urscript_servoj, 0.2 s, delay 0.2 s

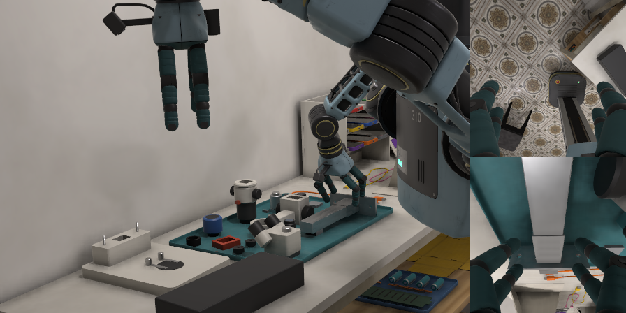R joints 39 134 -89 116 82 -53 36, 80 -640 64, -28 -30 -91, 73 -69 0, 64, tips 19 -40 131, 19 40 131, -19 40 131, -19 -40 131. L joints 132 34 -103 64 -62 115 -57, 494 237 430, 0 0 -100, 0 -100 0, 112, tips 19 66 131, 19 -66 131, -19 -66 131, -19 66 131. Torso joints 621. Base. Camera 526 1186 567, -9 -97 -20, -99 11 -5
servoj([0.6722, 2.3408, -1.5610, 2.0274, 1.4263, -0.9315, 0.6324]) # right
rq_move(110) # right
set_thumb([0.019, -0.040, 0.131]) # right
set_index([0.019, 0.040, 0.131]) # right
set_middle([-0.019, 0.040, 0.131]) # right
set_ring([-0.019, -0.040, 0.131]) # right
servoj([2.3109, 0.5855, -1.7893, 1.1241, -1.0886, 2.0119, -0.9914]) # left
rq_move(0) # left
set_thumb([0.019, 0.066, 0.131]) # left
set_index([0.019, -0.066, 0.131]) # left
set_middle([-0.019, -0.066, 0.131]) # left
set_ring([-0.019, 0.066, 0.131]) # left
set_torso([0.621])
set_base([0.000, 0.000, 0.0000])

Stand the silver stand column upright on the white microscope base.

servoj([0.6609, 2.2627, -1.6147, 1.9981, 1.3595, -0.8805, 0.7078]) # right
rq_move(109) # right
servoj([2.3113, 0.5872, -1.7893, 1.1259, -1.0886, 2.0119, -0.9912]) # left
set_base([0.000, 0.000, 0.0003])
